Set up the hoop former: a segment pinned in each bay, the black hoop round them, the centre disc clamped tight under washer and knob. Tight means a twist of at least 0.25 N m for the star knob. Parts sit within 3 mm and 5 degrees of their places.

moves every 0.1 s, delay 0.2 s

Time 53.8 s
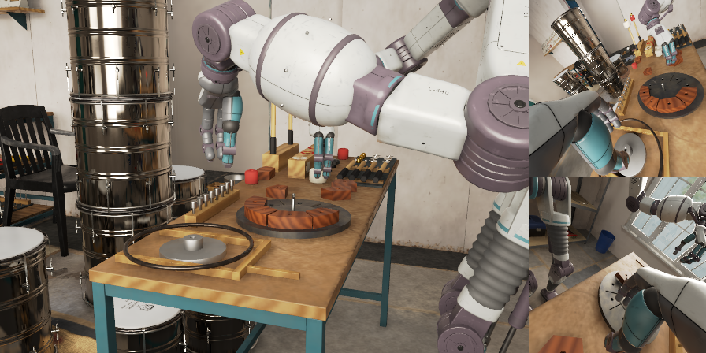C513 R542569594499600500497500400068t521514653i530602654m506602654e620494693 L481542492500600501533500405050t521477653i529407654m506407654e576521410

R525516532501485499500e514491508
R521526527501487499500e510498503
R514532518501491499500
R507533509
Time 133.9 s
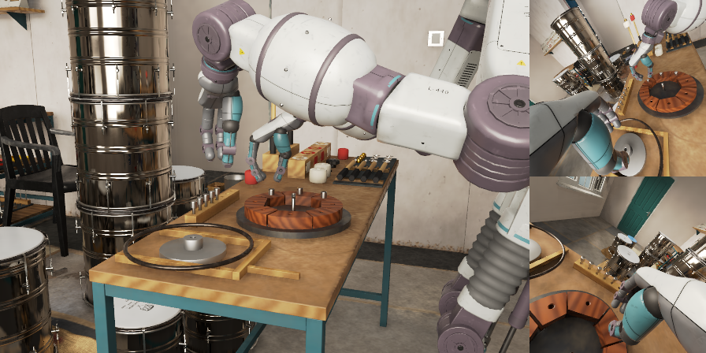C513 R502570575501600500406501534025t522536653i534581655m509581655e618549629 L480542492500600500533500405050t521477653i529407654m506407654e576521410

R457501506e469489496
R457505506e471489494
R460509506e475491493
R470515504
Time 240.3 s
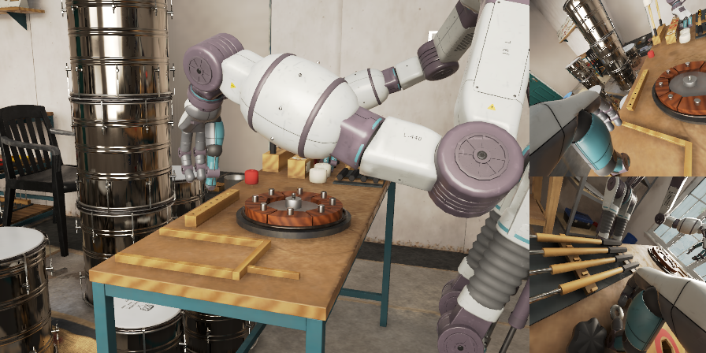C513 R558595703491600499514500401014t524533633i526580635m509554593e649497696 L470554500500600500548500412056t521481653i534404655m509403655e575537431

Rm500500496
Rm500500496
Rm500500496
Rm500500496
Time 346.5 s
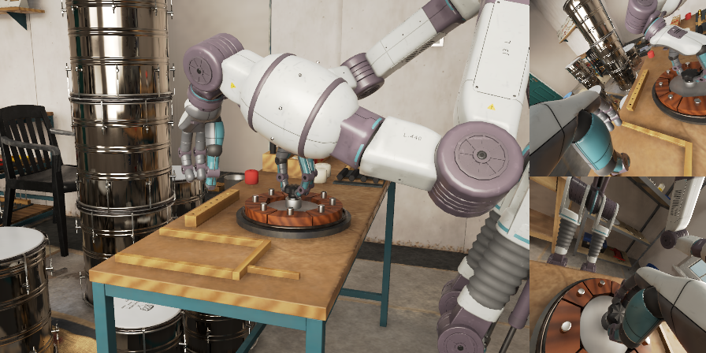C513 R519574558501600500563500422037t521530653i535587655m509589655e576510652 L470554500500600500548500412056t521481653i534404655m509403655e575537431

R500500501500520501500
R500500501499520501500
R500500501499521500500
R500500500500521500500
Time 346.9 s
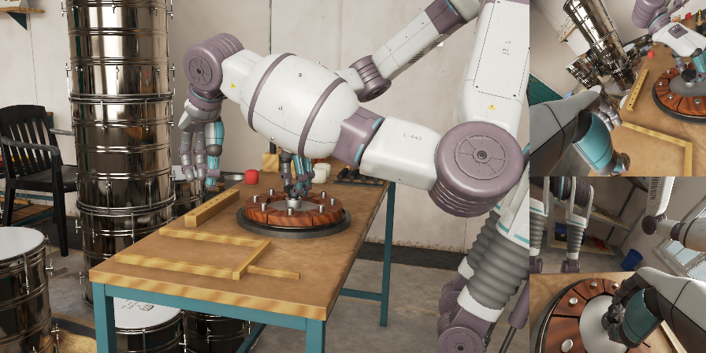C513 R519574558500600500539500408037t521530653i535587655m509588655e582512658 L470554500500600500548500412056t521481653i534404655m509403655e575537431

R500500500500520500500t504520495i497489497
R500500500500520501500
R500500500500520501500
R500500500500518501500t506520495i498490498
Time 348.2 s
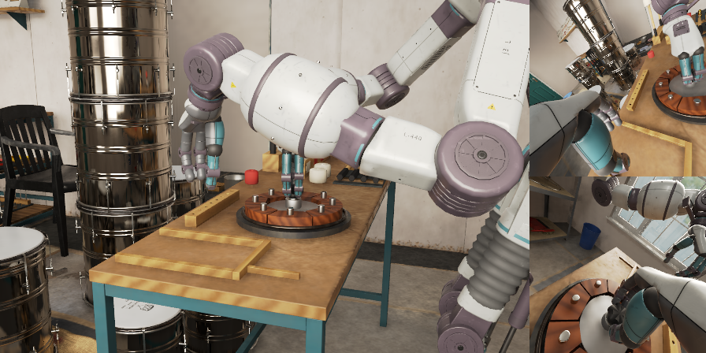C513 R520574558500600500482500402037t519530653i535587655m509588655e599518665 L470554500500600500548500412056t521481653i534404655m509403655e575537431

R500500500500513500500
R500500500500516500500e511505502
R500500500500518500500t511521495i497490497
R499500500500519500500
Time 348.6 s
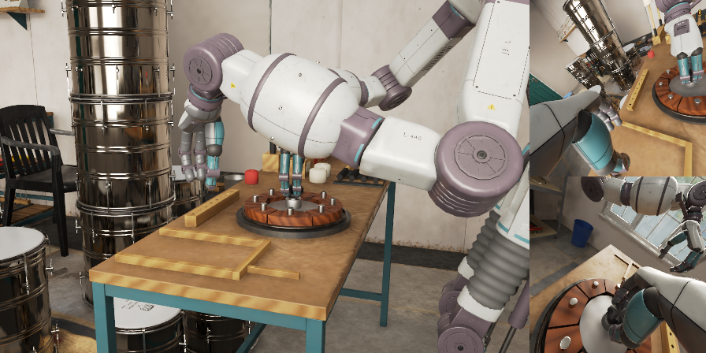C513 R520574558500600500471500404037t519530653i535587655m509588655e601519666 L470554500500600500548500412056t521481653i534404655m509403655e575537431

R499500500500520501500
R499500500500520501500
R499500500500519500500
R501500499501517500500t511521495m499490497
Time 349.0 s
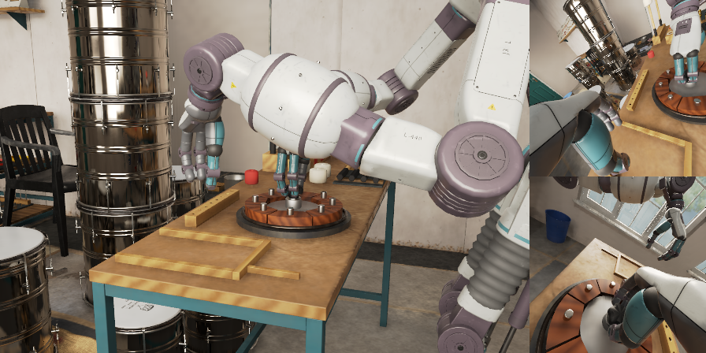C513 R520574558500600499448500414037t520530653i535586654m509588655e607523665 L470554500500600500548500412056t521481653i534404655m509403655e575537431

R501500499501516500500
R500500499501513501500
R499500500500509501500
hold
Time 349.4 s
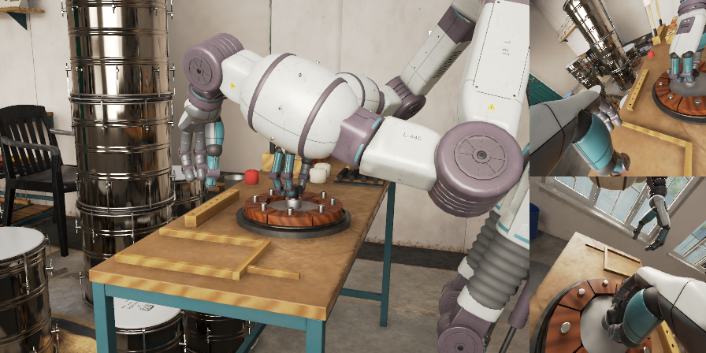C513 R520574558501600500430500428037t521530653i534586654m509588655e612528662 L470554500500600500548500412056t521481653i534404655m509403655e575537431

R499500501500503500500
hold
R500500500
hold
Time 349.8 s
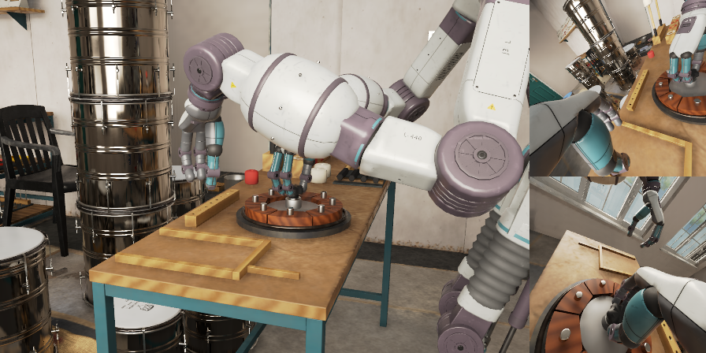C513 R520574558500600499425500433037t521529653i534586654m509588655e614530661 L470554500500600500548500412056t521481653i534404655m509403655e575537431

R500500500500504500500
R500500500500507500500
R500500500500510500500
R500500500500513500500
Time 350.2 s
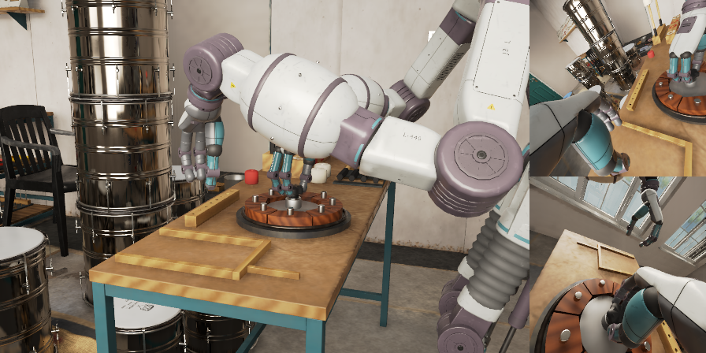C513 R520574558500600499424500435037t521530653i534586654m509588655e614530661 L470554500500600500548500412056t521481653i534404655m509403655e575537431

R500500499501517500500
R500500499501519500500
R499500500501519500500
R499500501501519500500
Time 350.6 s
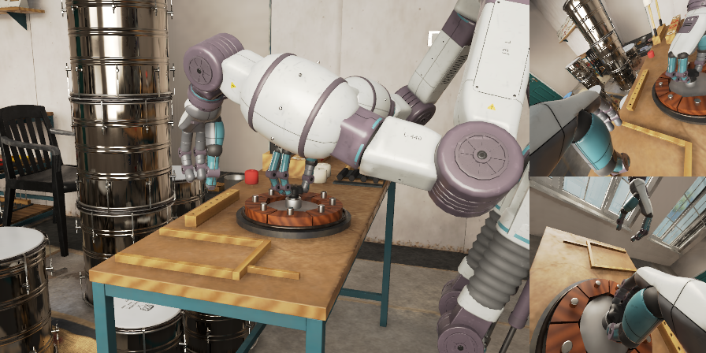C513 R520574557500600500413500450037t523530653i534586654m509588655e618534657 L470554500500600500548500412056t521481653i534404655m509403655e575537431

R499500502501519501500
R499500503501519501500e508513481
R499500504501518500500t501518495i498494499m499487496
R499500504501516500500
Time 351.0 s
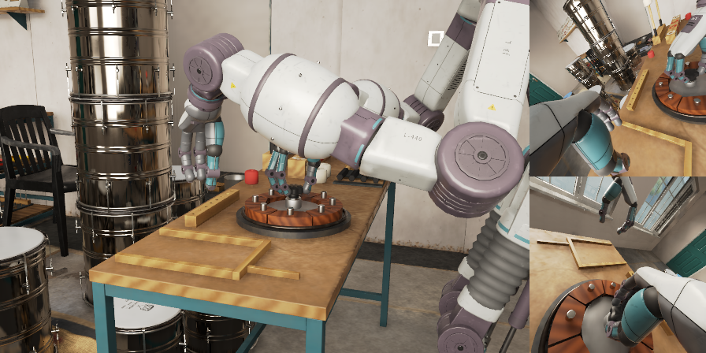C513 R520574556500600499404500473034t528532653i534584653m509589655e622541648 L470554499500600500548500412056t521481653i534404655m509403655e575537431

R499500504501512500500
R499501504501509500500
R499501504501506500500
Rt502518495m500487496
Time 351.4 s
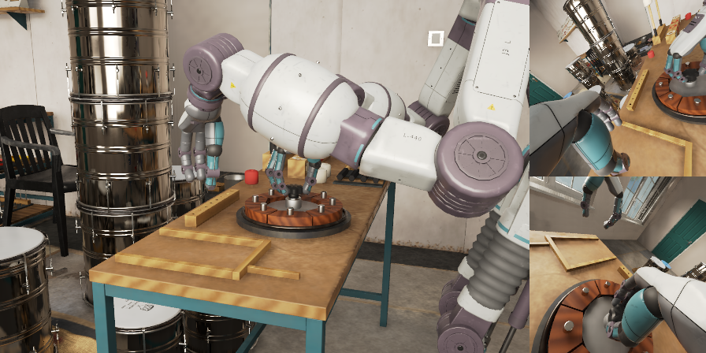C513 R520574556500600499400500491035t526532653i534584654m509590655e624545642 L470554500500600500548500412056t521481653i534404655m509403655e575537431

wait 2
Rt501510498i499497499m499493498
Rt500501500i500499500m499500500
Rt500499500i500501500
Rm500501500
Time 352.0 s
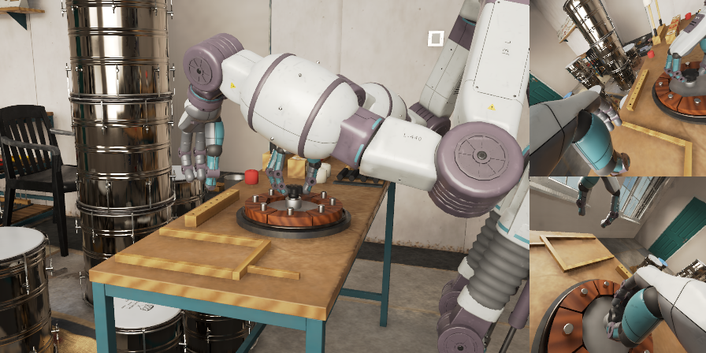C513 R520574556500600499400500494035t525531653i534584654m509590655e624546640 L470554500500600500548500412056t521481653i534404655m509403655e575537431

Rt499500500i499500500m500501500
Rt499500500i499500500m500502500
Rt499498500i499502500m500503500
Rm500501500
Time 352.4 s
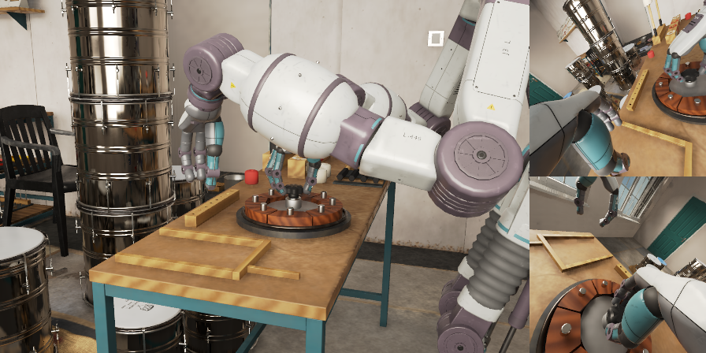C513 R520574557500600499400500495040t526528653i534587654m509591655e624546640 L470554500500600500548500412056t521481653i534404655m509403655e575537431

Rt499499499i500501499
R500500500
Rt499497500i500503500m500502500
Rt498496501i500505501
Rt497496501
Rm500500499
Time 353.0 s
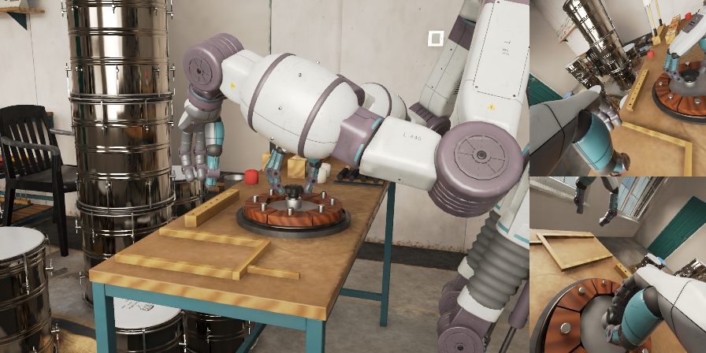C513 R520574557500600500400500495046t525526653i534591654m509594655e624546640 L470554500500600500548500412056t521481653i534404655m509403655e575537431

hold
Rt499499500
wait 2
R500500500500502500500t500502500
R500500501500503500500t500507499i500497500m500497500
R500500500500503500500t500502500i500499500m500499500
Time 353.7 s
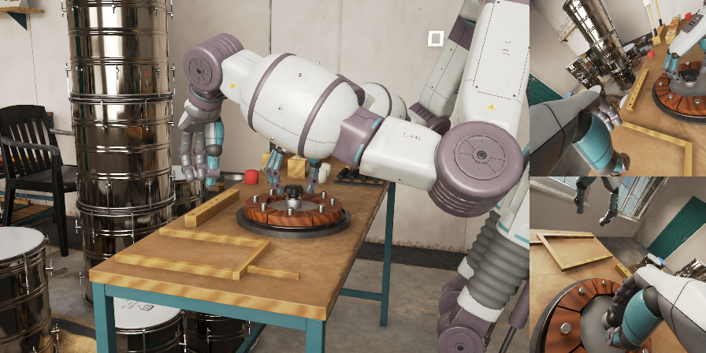C513 R520574557500600500400500495052t522522653i534594655m509594654e624546640 L470554500500600500548500412056t521481653i534404655m509403655e575537431

Rt500503500i500496500m500496500
Rt500505500i500493500m500494500
Rt500509500i500490500m500491500
Rt500511500i500489500m500489500
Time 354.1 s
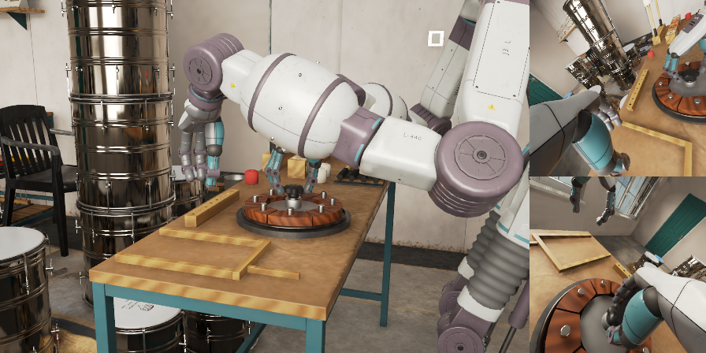C513 R520574557500600500400500499045t522526653i534591655m509591654e625547639 L470554500500600500548500412056t521481653i534404655m509403655e575537431

Rt500508498i499496499m500496499
Rt502523494i498490497m500491496
Rt503537487i497484494m499485492
Rt503537487i498483495m499483493
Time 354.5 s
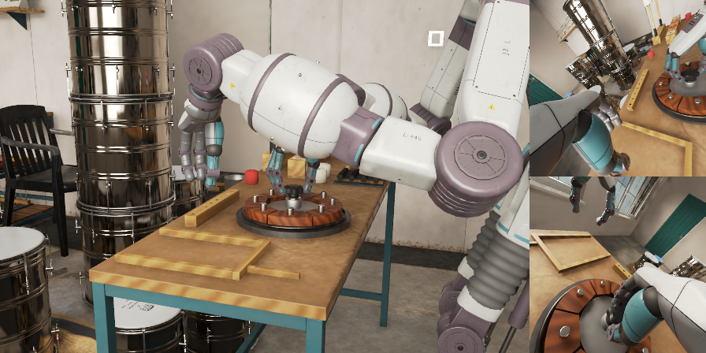C513 R520574557500600500400500499038t522528654i534586655m509587655e624546639 L470554500500600500548500412056t521481653i534404655m509403655e575537431

Rt503538487i498480494m499481493
R500499501500501500500
R500500500500503500500
R500500500500506500500
R500499500500508500500
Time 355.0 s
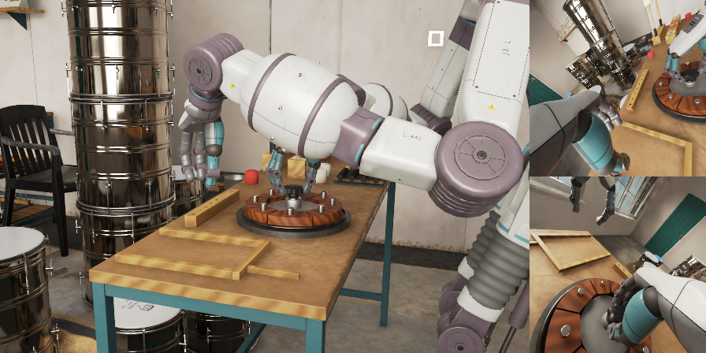C513 R520574557500600500400500500036t522530653i535586654m508587654e625547639 L470554500500600500548500412056t521481653i534404655m509403655e575537431

R500500501500510500500
R500500501501511500500
R500499501501512500500t507538487m499480493e500505486
R500500502501512500500e499505486
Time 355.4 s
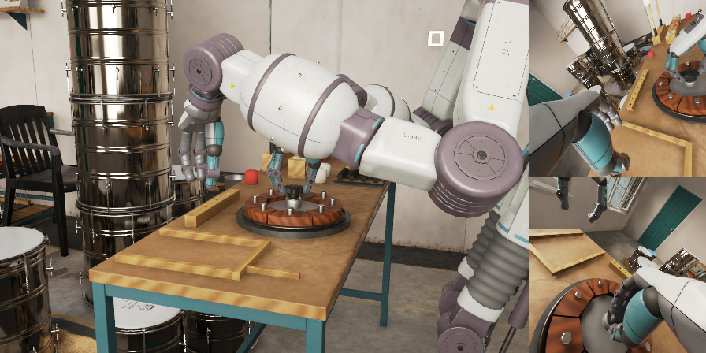C513 R520574557500600499401500511036t518531653i535585654m509588654e626549634 L470554500500600500548500412056t521481653i534404655m509403655e575537431

R500500502500512500500t511537487m499479493
R500499502500511500500
R500499503501509500500t514537487
R500500503501507500500
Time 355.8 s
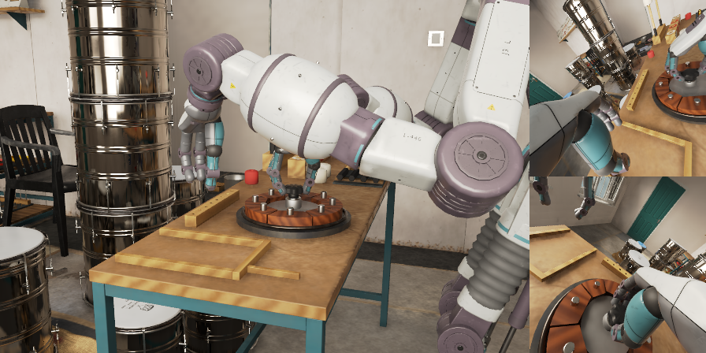C513 R520574557500600499403500526035t514531652i536584654m509589654e626551629 L470554500500600500548500412056t521481653i534404655m509403655e575537431

Rt516538487m498478492
hold
Rt517538487i495482495
hold
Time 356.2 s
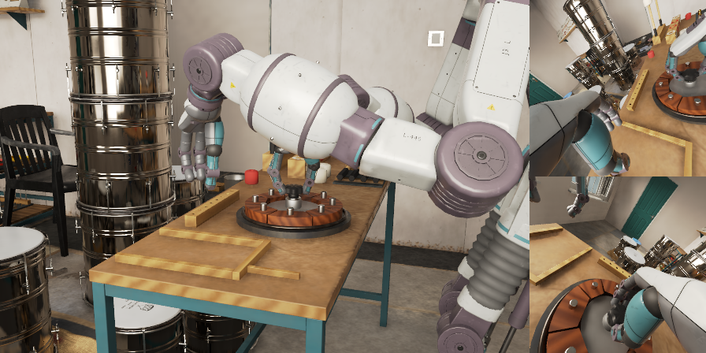C513 R520574557499600500405500531035t514531652i536584654m509589655e626552626 L470554500500600500548500412056t521481653i534404655m509403655e575537431

Rt518538487
R500500503500504500500
R500500503500505500500t519538486
R500500502500506499500
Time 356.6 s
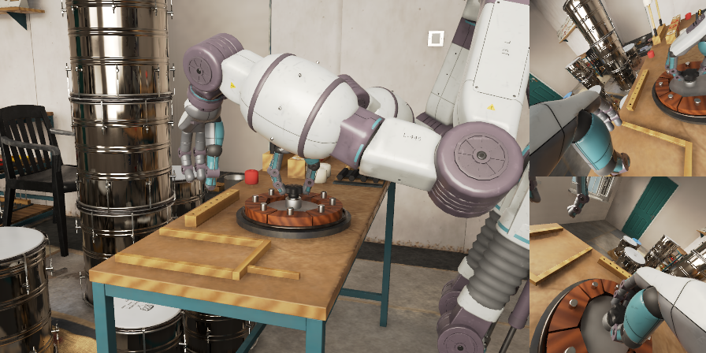C513 R520574557500600500405500531035t516531653i535584654m509589655e626552626 L470554500500600500548500412056t521481653i534404655m509403655e575537431

R500500502501507499500
R501500502501509500500
R501499502500510500500t519539486i495481494
R500500502500509500500
